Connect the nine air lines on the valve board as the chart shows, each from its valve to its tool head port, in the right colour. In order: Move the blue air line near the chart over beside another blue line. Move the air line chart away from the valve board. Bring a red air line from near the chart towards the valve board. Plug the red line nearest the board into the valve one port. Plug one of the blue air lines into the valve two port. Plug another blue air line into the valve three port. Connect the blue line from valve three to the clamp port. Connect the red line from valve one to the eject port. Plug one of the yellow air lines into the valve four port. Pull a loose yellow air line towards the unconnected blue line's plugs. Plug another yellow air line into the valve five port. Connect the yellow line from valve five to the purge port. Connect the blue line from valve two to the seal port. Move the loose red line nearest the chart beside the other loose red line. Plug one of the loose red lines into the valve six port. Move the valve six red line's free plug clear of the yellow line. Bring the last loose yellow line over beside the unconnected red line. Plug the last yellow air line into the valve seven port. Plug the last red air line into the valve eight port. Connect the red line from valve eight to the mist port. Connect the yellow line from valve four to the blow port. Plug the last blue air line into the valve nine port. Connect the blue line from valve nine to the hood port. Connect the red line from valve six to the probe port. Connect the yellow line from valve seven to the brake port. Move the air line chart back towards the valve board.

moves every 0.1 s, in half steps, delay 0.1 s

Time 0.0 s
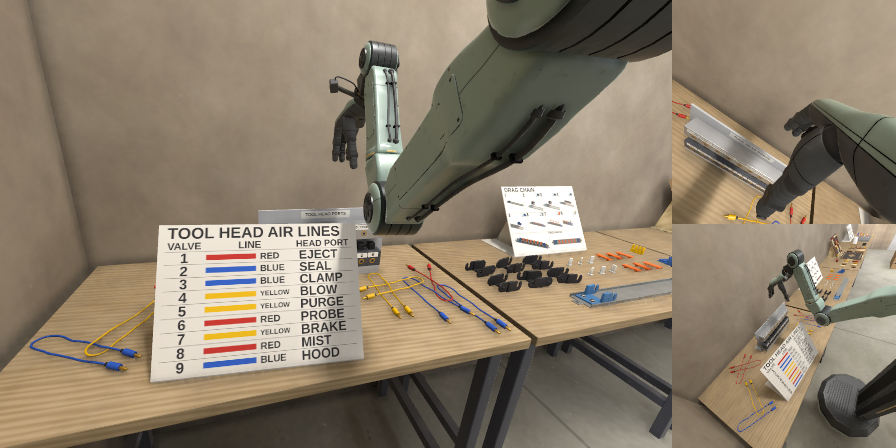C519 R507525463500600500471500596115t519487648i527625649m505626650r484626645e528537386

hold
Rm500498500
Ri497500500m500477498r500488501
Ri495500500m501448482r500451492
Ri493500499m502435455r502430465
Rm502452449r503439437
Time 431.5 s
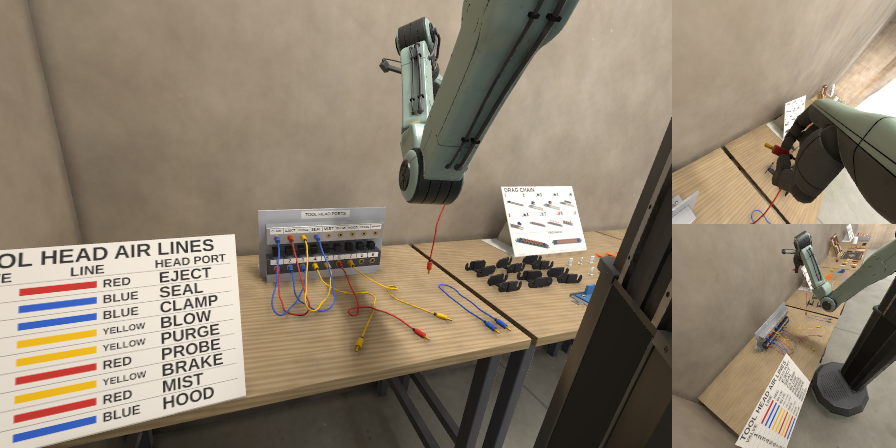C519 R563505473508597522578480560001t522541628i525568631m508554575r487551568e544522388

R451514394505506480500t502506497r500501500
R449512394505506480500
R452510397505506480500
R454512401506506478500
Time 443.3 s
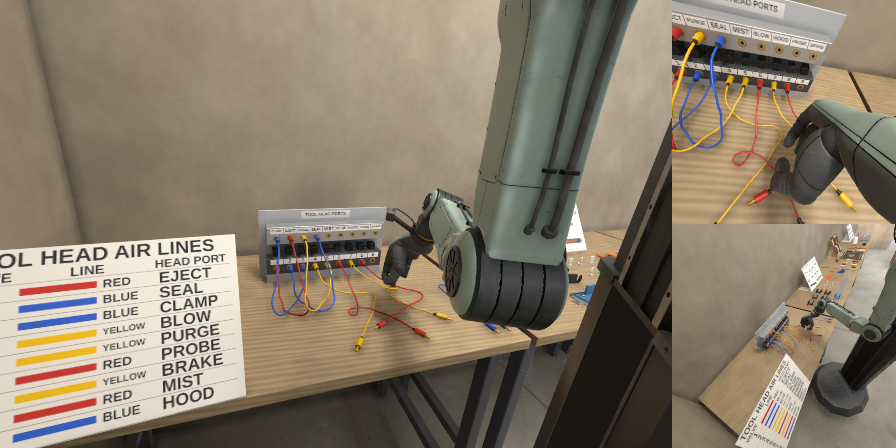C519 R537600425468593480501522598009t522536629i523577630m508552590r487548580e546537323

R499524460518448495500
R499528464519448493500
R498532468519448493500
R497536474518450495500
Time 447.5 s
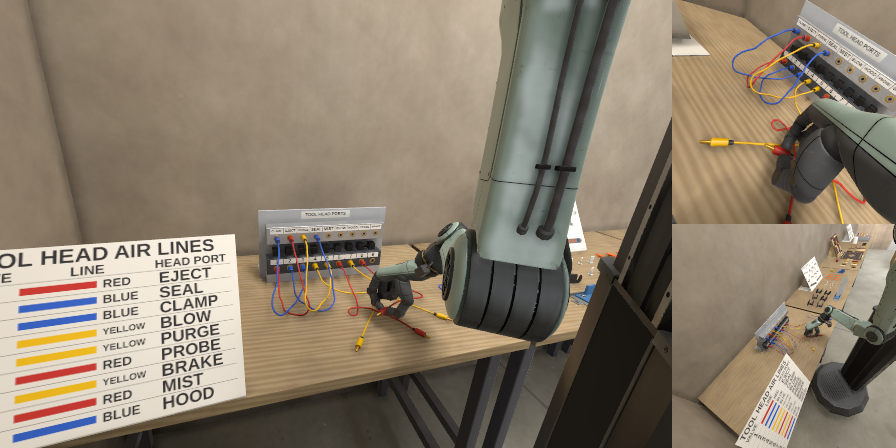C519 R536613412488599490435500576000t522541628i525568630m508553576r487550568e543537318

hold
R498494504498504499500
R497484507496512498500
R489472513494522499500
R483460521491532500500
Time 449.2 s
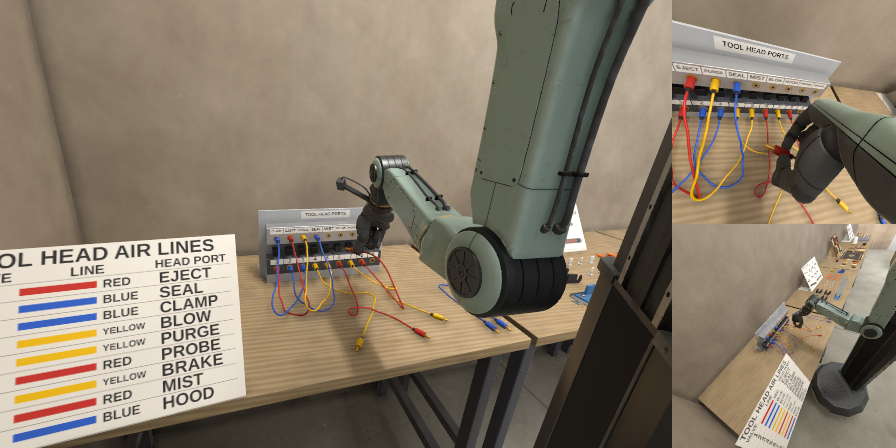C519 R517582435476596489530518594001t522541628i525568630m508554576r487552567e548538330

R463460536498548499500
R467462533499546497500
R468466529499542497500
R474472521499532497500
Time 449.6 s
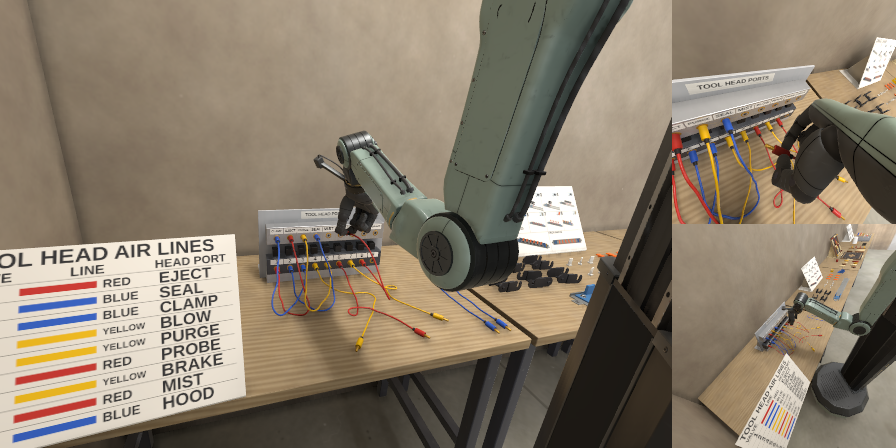C519 R509573443474597498563518576001t522541628i525568630m508554576r487552567e543537343

R482480514498522499500
R489490508500514500500
R496496503
hold
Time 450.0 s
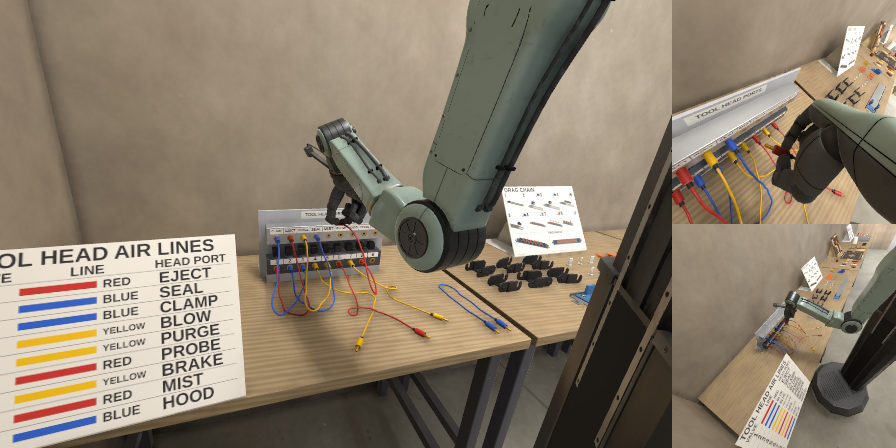C519 R505569447476597503576517562001t522541628i525568630m508554576r487552567e537536351

hold
hold
hold
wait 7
R501512507496508503500
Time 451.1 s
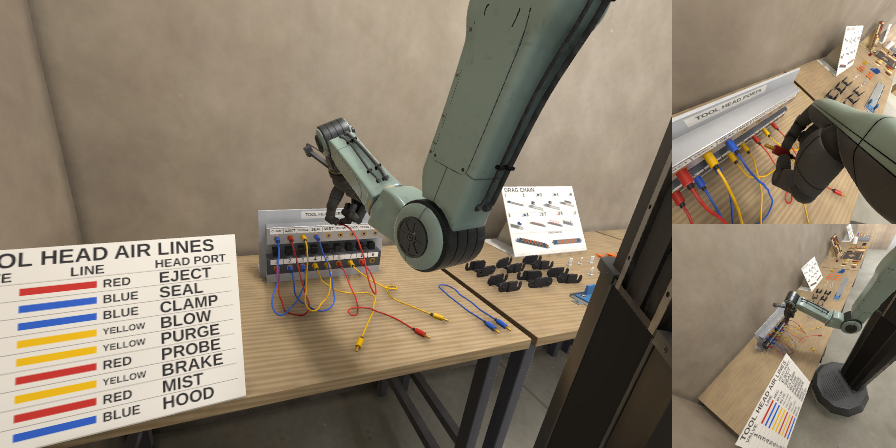C519 R505569447476597503576517562001t522541628i525568630m508554576r487552567e537536351

R499526515493516505500
R497542525492526507500t502505498
R497554530491534509500
R493556532488538512500
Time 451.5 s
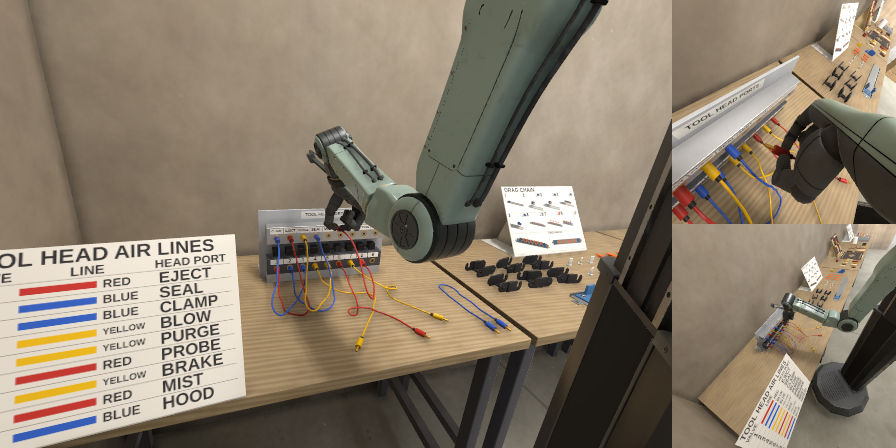C519 R504576451471596502584524549001t523541628i525568630m508554576r487552567e536535356

R490554531488540512500
R486540524491532509500
R487526518495524506500
R491512514496514503500
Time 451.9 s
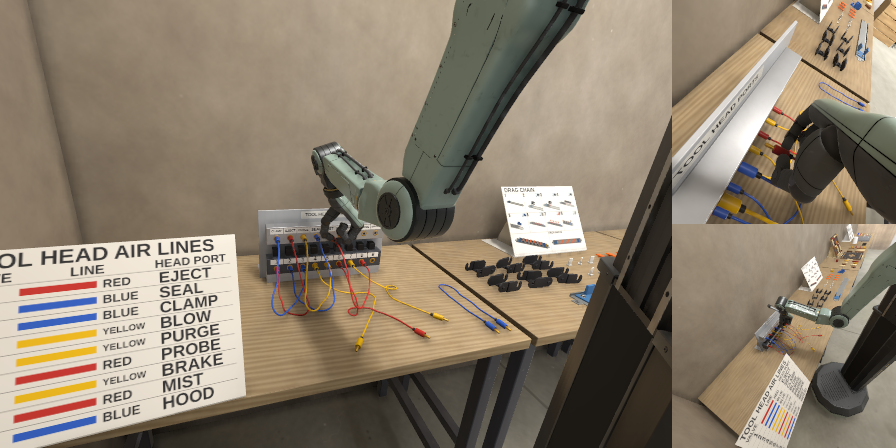C519 R502586457464593503591534523001t523541628i525568630m508554576r487552567e532531366

R495504511
R497498507
R499498502
hold
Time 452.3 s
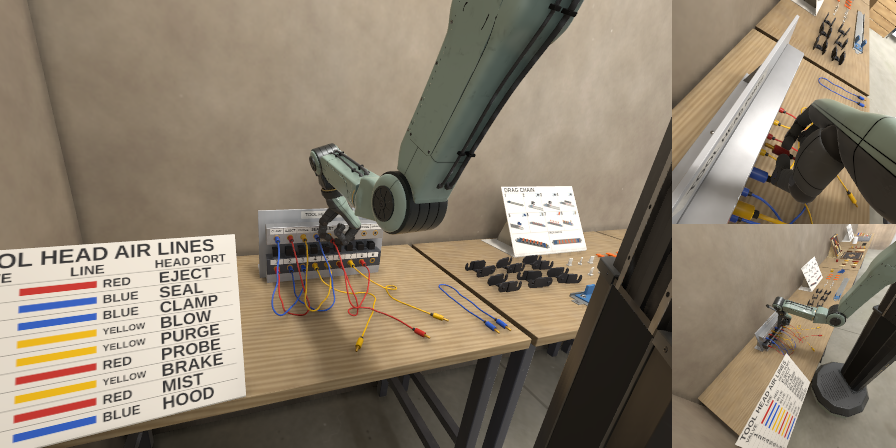C519 R500587460464593503592535519001t523541628i525568630m508554576r487552567e530529370

hold
R499498502502500501500
R497498505
R497500507
R497500507
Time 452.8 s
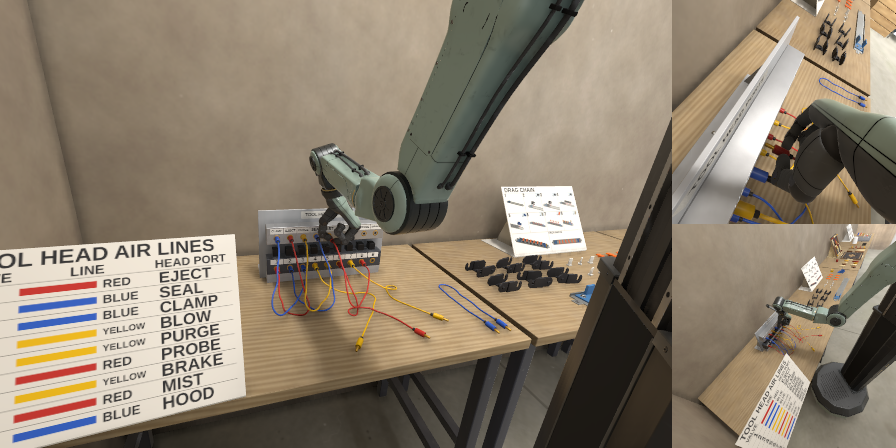C519 R500587460464593504592535519001t523541628i525568630m508554576r487552567e530529370

R497500505
R500498504
R501498503
R499498502
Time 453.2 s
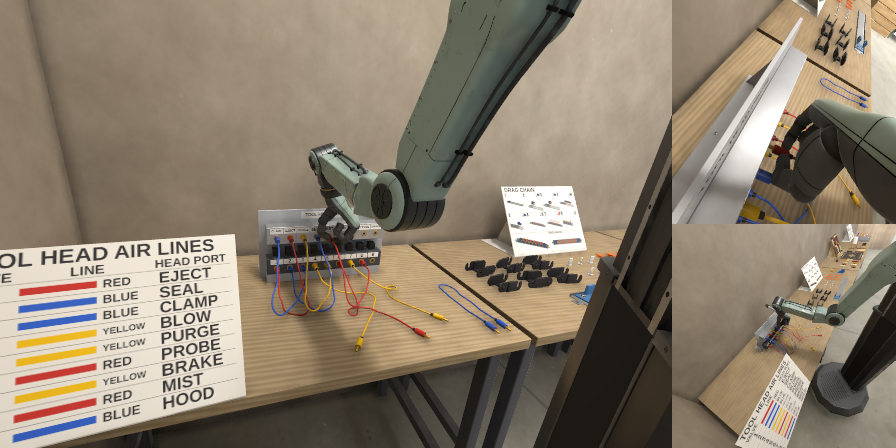C519 R500587461464593504592535519001t523541628i525568630m508554576r487552567e529529371

hold
hold
hold
R498500504501498498500t501507498i501492496m500500501r500499501
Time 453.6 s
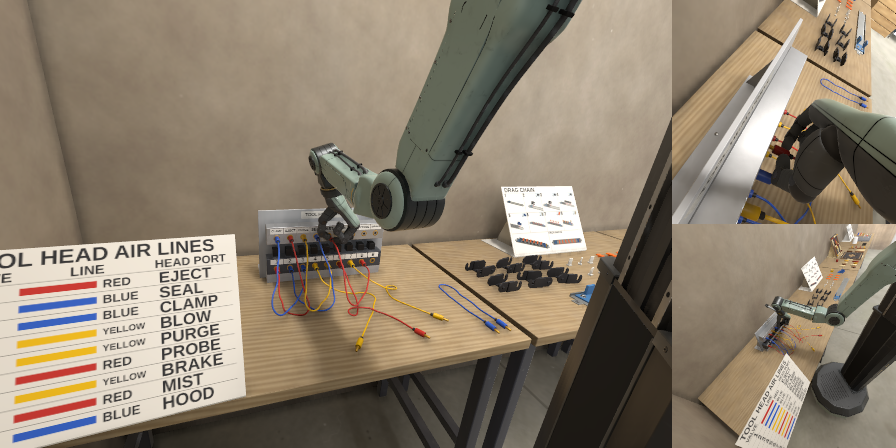C519 R500587462464593504592535519001t523541628i525568631m508554576r487552567e529529371

R497500505t502513494i502487492m500500502
R497498507502496501500t503519491i504482488
R497500507502496501500m499500500
R496500509502496501500i504481489m500500499r500500499
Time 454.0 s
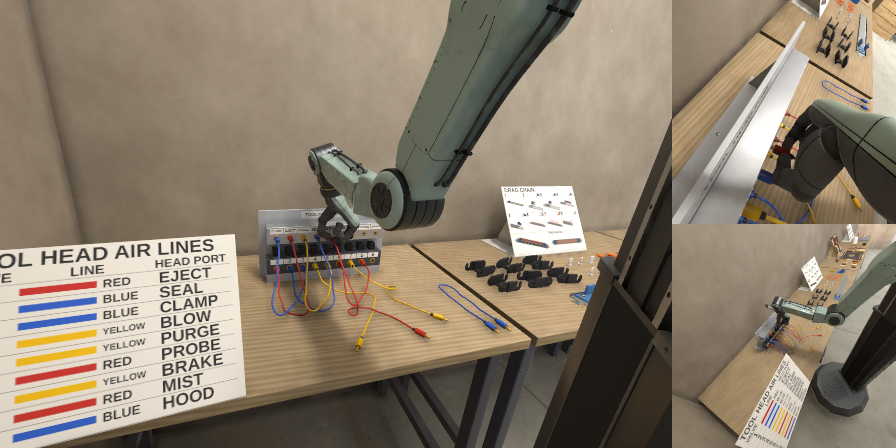C519 R499587462464593504591534521000t523543628i525568630m508554577r487551568e529529371

R493498510t503518491
R493498510
R494498508i504481488
R493498510
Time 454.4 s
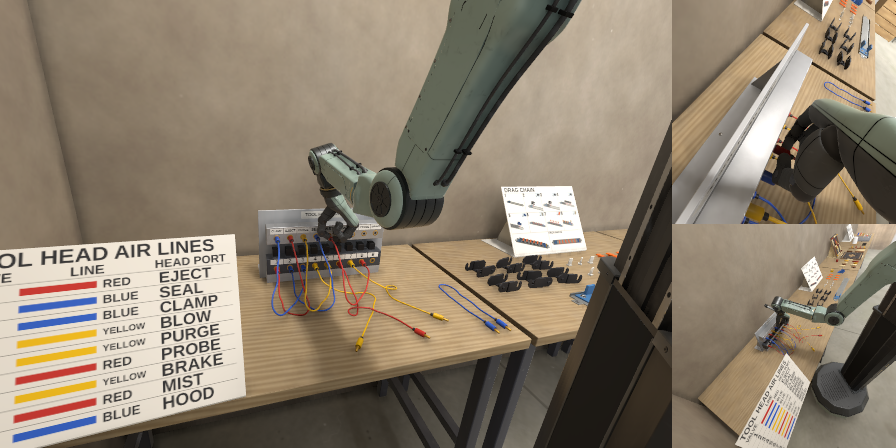C519 R499587463464593504591535522000t522543628i524568630m508554576r487551567e529528372

R492498512
R491498514
R490498515
R490498517
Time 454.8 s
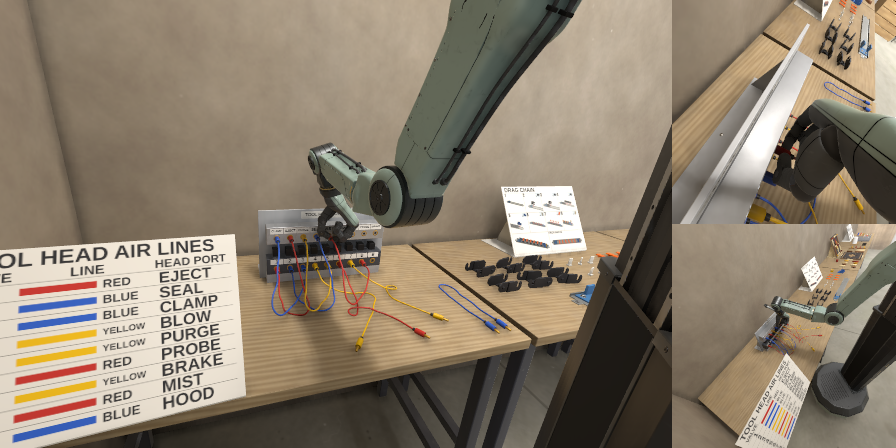C519 R499587464464593504591535522000t522543628i525568630m508554576r487551567e529528373

R490498517
hold
hold
R496500505t503513494i503485491
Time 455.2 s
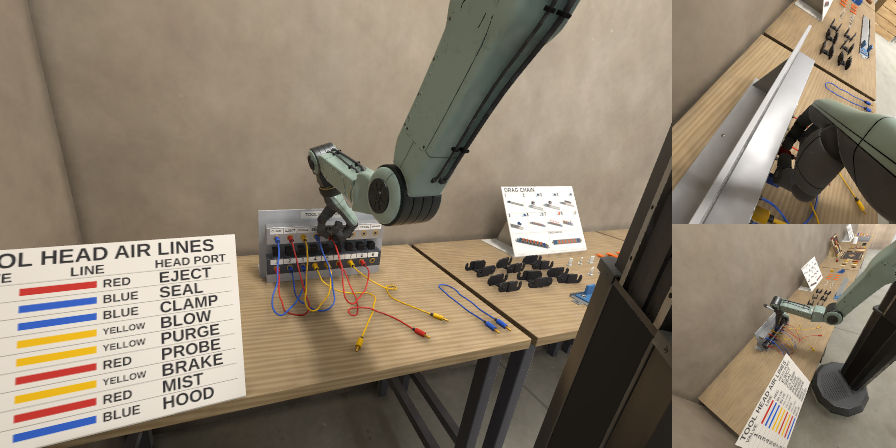C519 R499587465464593504591535522000t522543628i525568630m508554576r487551567e528527374

R501500498t501505498i501494497
Rt499500500i499500500
Rt499500500i500501500
Rt500499500
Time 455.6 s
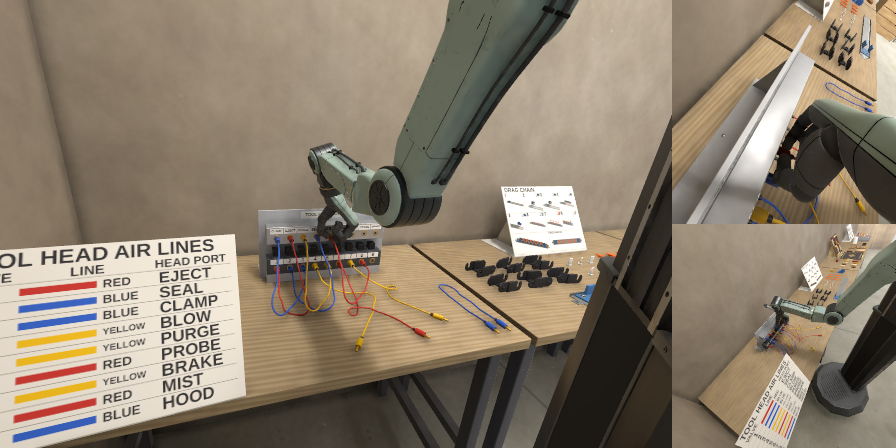C519 R499587465463593505591535523000t522542628i524570631m508554576r487551567e529528373

Ri500500499
Rt500497499i500502499
R501498498t500493500i499507499m500499504r500499503
R508486493t500492500i499507499m500499508r500498507
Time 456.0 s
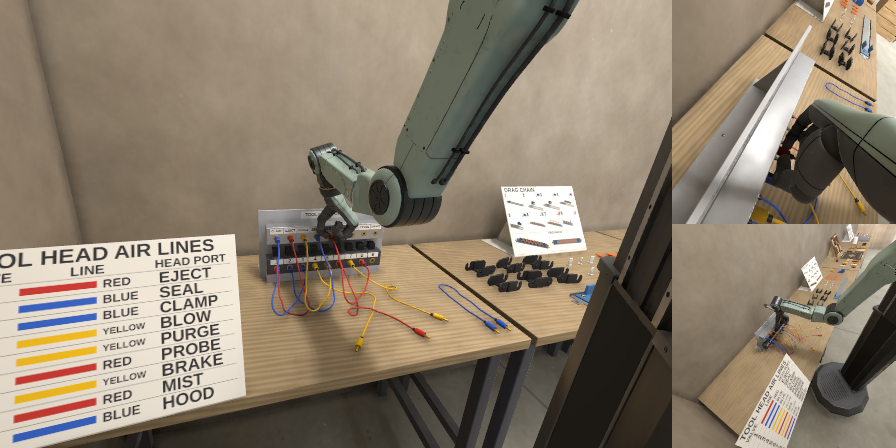C519 R499587465464593504591535523003t522540628i524572630m508554576r487551567e529528373

R516470485t500496501i499504500m500498509r500497508
R521462479500498500500t501501501m500500507r500498508
R521460470502498501500m500500505
R521464448504498500500m499501504r500500504
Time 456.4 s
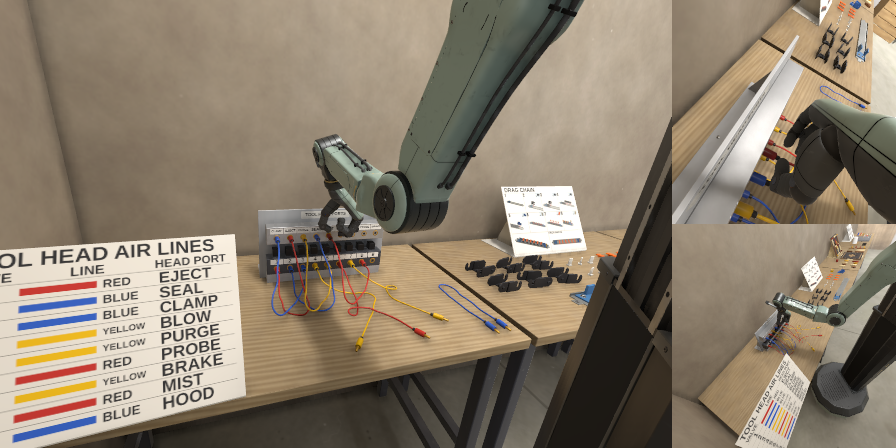C519 R502580461463593505591535524010t522535629i523577630m508552586r487548577e530529370

R516470430504496500500i500499500
R511478434504496502500
R506488450502496501500
R503496475
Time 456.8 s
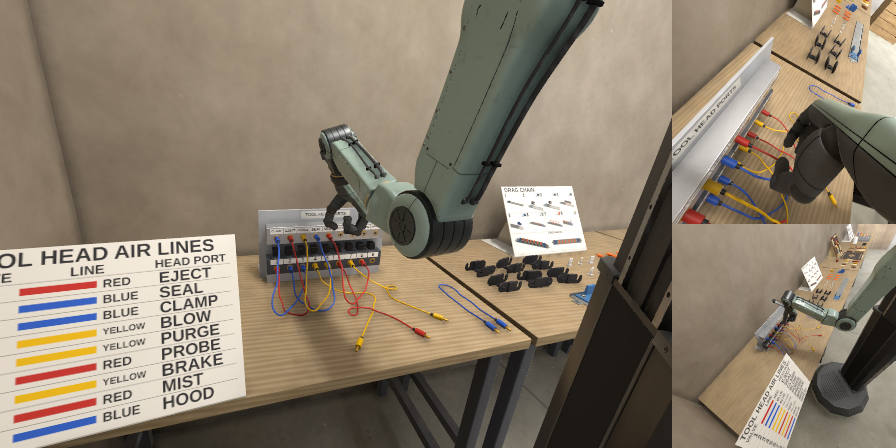C519 R505574448462592507590534527009t523537629i523577630m507553589r487548580e536534358

R501500494
hold
R499500502500500500500
R501500498500498500500
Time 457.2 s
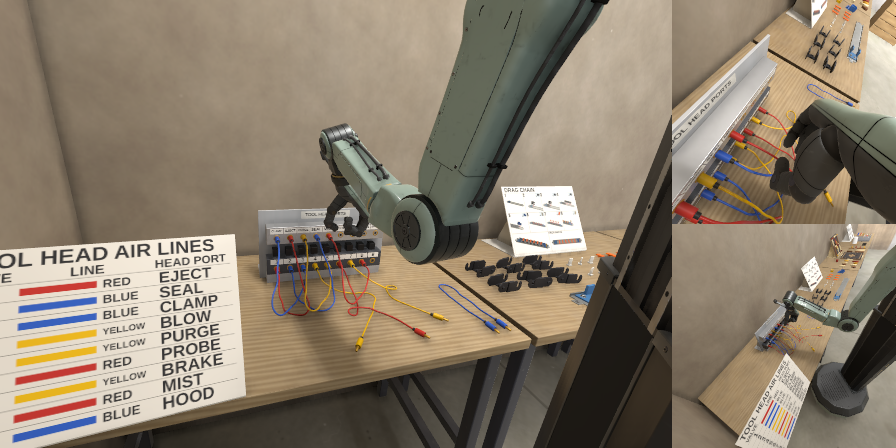C519 R505574446463593507590534528009t523537629i523577630m507553589r487548580e537535355

R504502491502490501500
R508506484504478502500
R513510473503464504500
R518514462503452504500
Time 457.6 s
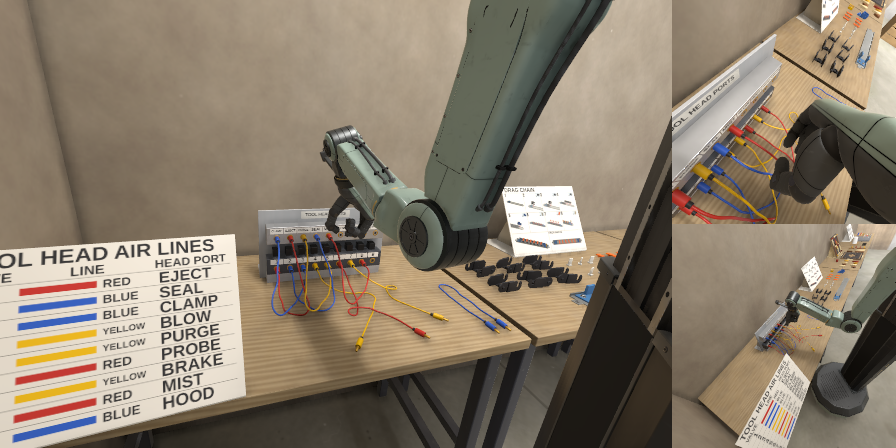C519 R507575443461592503585534539009t523537629i523577630m507553589r487548580e538536352

R519516456505446503500
R520516454507444503500
R521516452509442504500
R519516451507442503500
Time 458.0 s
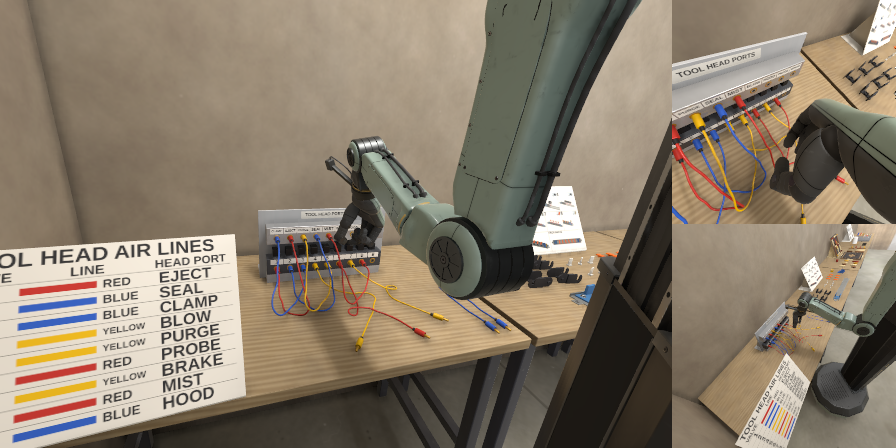C519 R511578433461591490561534572009t523537629i523577630m507553589r487548580e546538337

R517518450508442502500
R515520450510442503500
R515522450510442503500
R514524451511444501500
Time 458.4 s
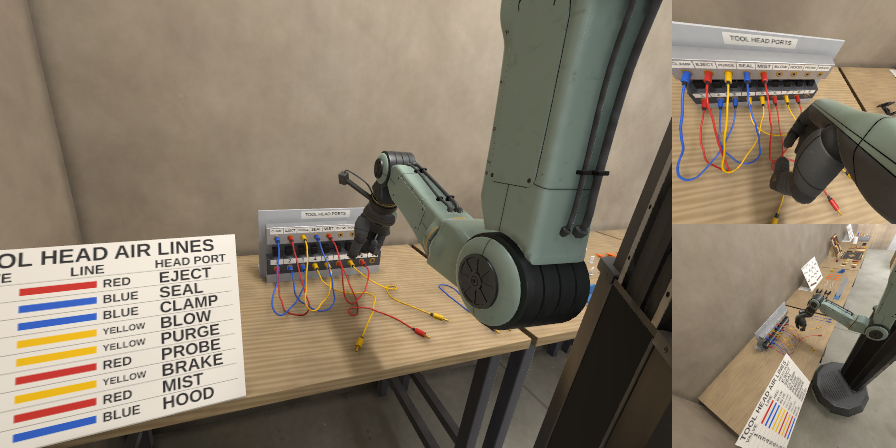C519 R515582421466592479522529593009t523537629i523577630m507553589r487548580e550537323

R512526452511446501500
R511530454511446501500
R510536456513446502500
R509540458513446502500
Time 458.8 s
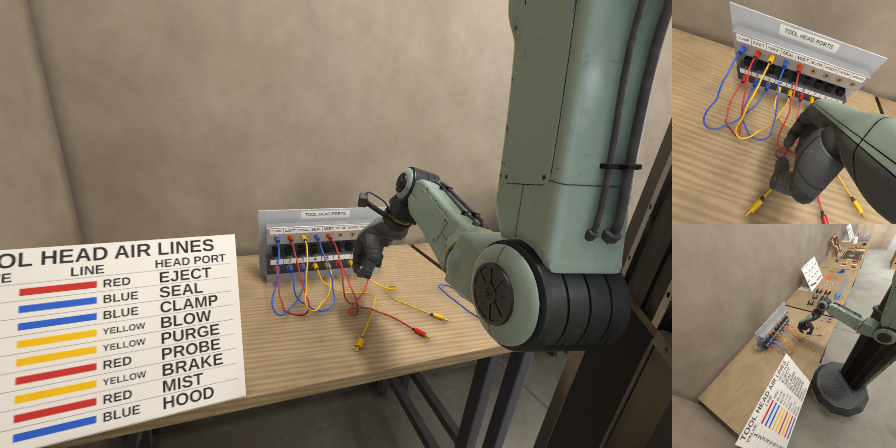C519 R518589411476594475481521596009t523537629i523577630m507553589r487548580e549536312

R507544461512448499500
R506544465513448500500
R506546465513446502500
R507550468513446502500
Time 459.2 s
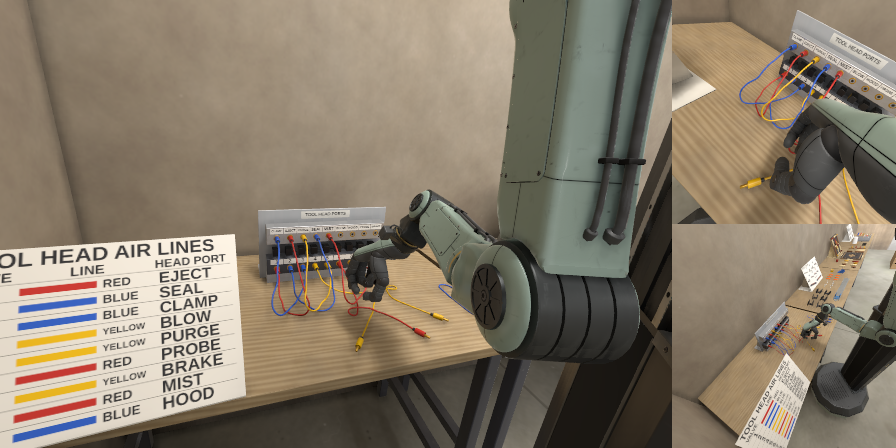C519 R520598402485596477444511582009t523537629i523577630m507553589r487548580e547535308

R506552474514446502500
R504550478514448502500
R503544484514456502500
R502534492511468501500
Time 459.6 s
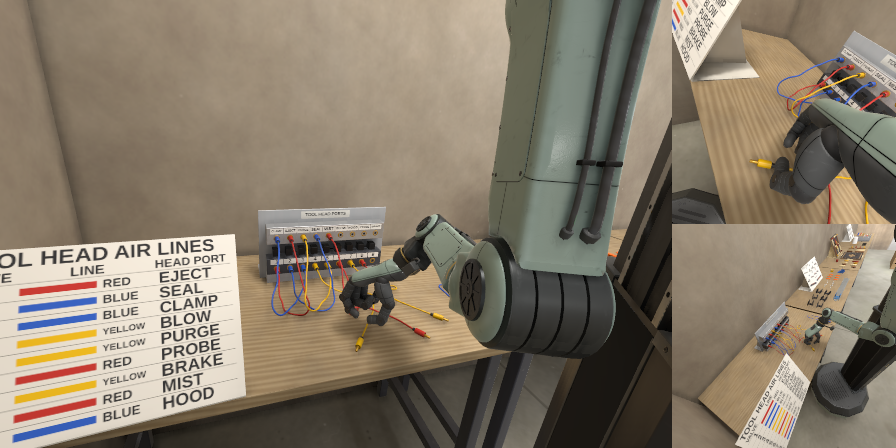C519 R521610397492598483416502554009t523537629i523577630m507553589r487548580e545535311

R500520496506478501500
R499508497
hold
hold
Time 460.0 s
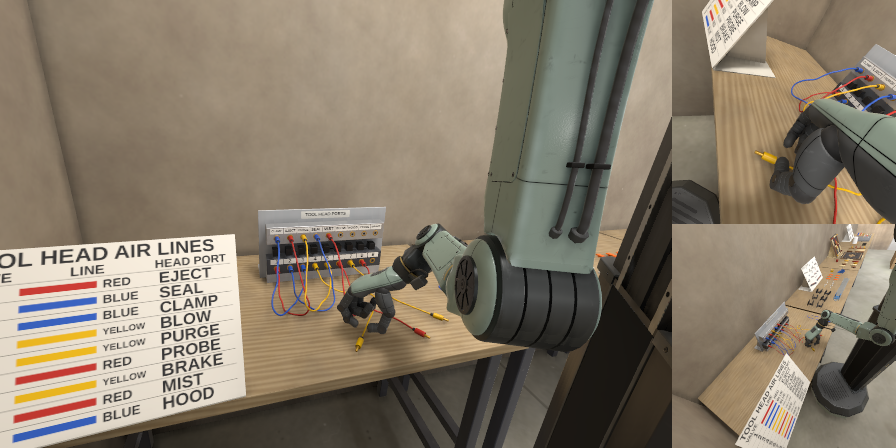C519 R521614396493599486409500542009t523537629i523577630m507553589r487548580e545536313

R498512495500496500500
R495524491498492499500
R495530491498492499500
R498530495500494500500
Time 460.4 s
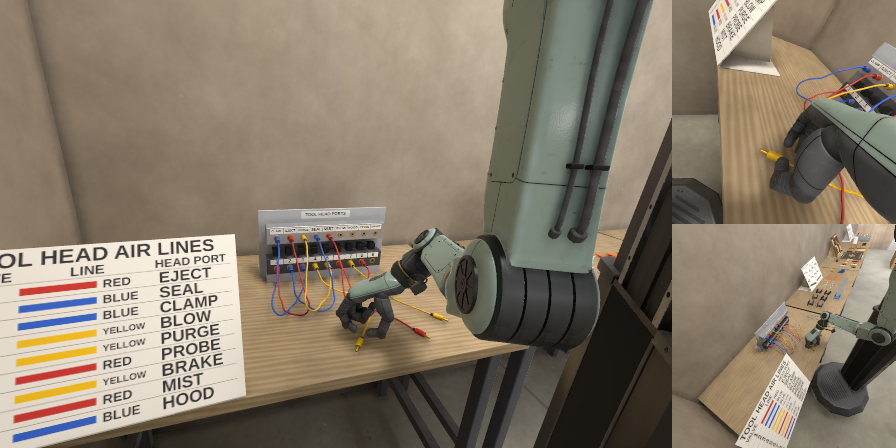C519 R520617395494599485408500538009t523537629i523577630m507553589r487548580e545536314

R499528497
R500524500
R500512500
hold
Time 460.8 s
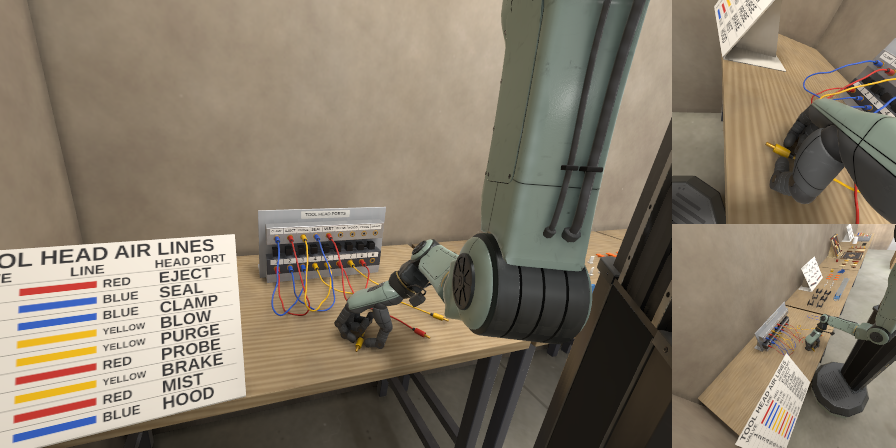C519 R520623394494599485407500537009t523537629i523577630m507553589r487548580e545536316

Rt499499500
hold
Rt499500500i500499500
Rt500504500i501495500
hold
Ri500495500
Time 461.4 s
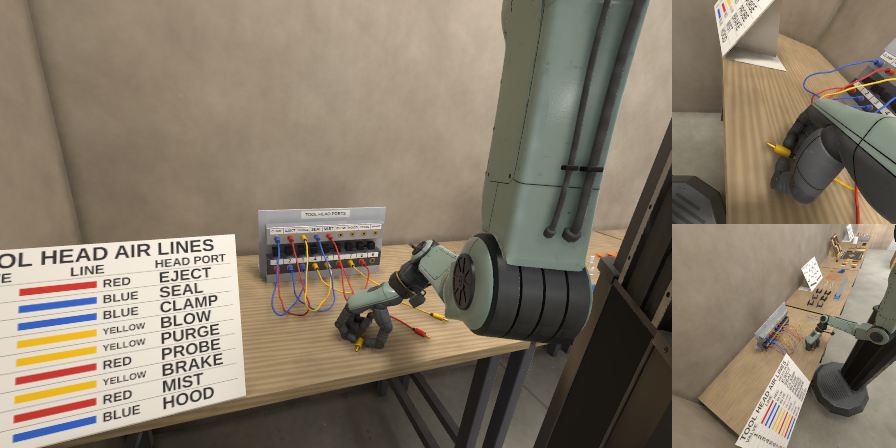C519 R520623394494599485407500537006t522538629i524574630m507553589r487548580e545536316

Rt500502500i500495500
Ri500495500
Rt500498500i500499500
R500502500t500500499i500499499m500500499r500500499
